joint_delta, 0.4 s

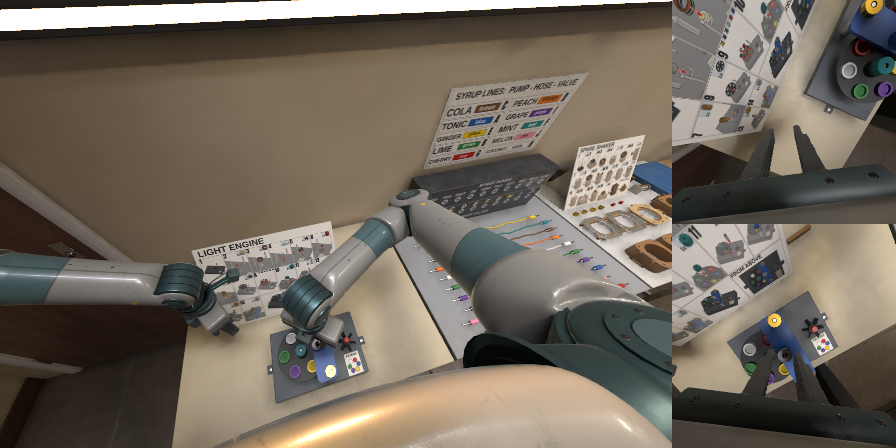R joints 62 14 -102 136 -122 97 -17, 288 -15 170, 0 0 -100, -65 -76 -1, 36. L joints 86 43 -126 132 -120 64 -141, 397 213 148, 0 -1 -100, -85 -53 0, 35. Torso joints 943. Base. Camera 130 -21 814, 62 -18 -76, -28 -96 0

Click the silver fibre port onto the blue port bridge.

R635491603522695504512514 L499500500500499500500500 B500500500
